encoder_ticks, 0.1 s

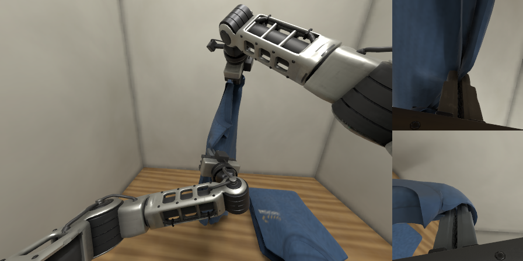R joints 118 5 -77 43 50 -85 150, 672 -122 647, 83 -26 -50, 41 -32 85, 3. L joints 67 2 -78 89 -24 -95 68, 583 -25 390, 98 21 0, -20 96 21, 3. Torso joints 484. Base. Head 3 18. Camera 133 5 621, 95 5 -31, 5 -100 0
3394,2099,1172,2539,2612,1086,3759,3,2814,2067,1164,3065,1774,966,2817,3,484,0,0,2048,2083,2253

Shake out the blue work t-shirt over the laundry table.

3394,2100,1172,2541,2612,1086,3761,1,2814,2067,1164,3066,1774,966,2817,0,484,0,0,2048,2083,2254
